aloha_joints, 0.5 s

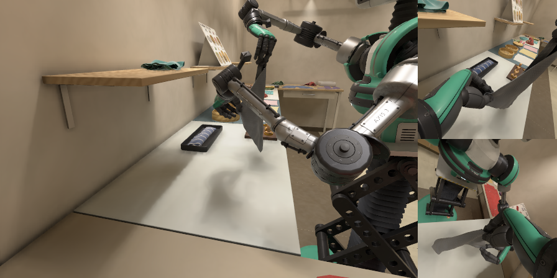R joints 120 30 -95 80 149 -95 -93, 424 -39 394, 7 15 -99, -83 56 3, 0, tips 13 41 124, 21 50 125, 5 49 126, -12 47 122, -28 49 109. L joints 41 37 -24 101 90 -74 19, 482 72 237, -37 -64 -68, -85 52 -2, 0, tips 15 -39 125, 22 -50 126, 4 -48 126, -13 -47 122, -28 -49 109. Torso joints 280. Base. Camera 288 868 406, 34 -88 -33, -93 -36 0
[0.717, 0.643, -0.419, 1.771, 1.562, -1.284, 0.329, 0.00, 0.015, -0.039, 0.125, 0.022, -0.050, 0.126, 0.004, -0.048, 0.126, -0.013, -0.047, 0.122, -0.028, -0.049, 0.109, 2.091, 0.529, -1.652, 1.388, 2.602, -1.653, -1.618, 0.00, 0.013, 0.041, 0.124, 0.021, 0.050, 0.125, 0.005, 0.049, 0.126, -0.012, 0.047, 0.122, -0.028, 0.049, 0.109, 0.280, 0.000, 0.000, 0.000]

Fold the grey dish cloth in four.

[0.825, 0.701, -0.436, 1.788, 1.466, -1.329, 0.246, 0.00, 0.017, -0.062, 0.116, 0.020, -0.037, 0.120, 0.004, -0.042, 0.122, -0.013, -0.047, 0.122, -0.028, -0.050, 0.109, 2.002, 0.689, -1.563, 1.616, 2.515, -1.448, -1.647, 0.01, 0.017, 0.062, 0.116, 0.019, 0.037, 0.120, 0.005, 0.042, 0.122, -0.012, 0.047, 0.122, -0.028, 0.049, 0.109, 0.281, 0.000, 0.000, 0.000]
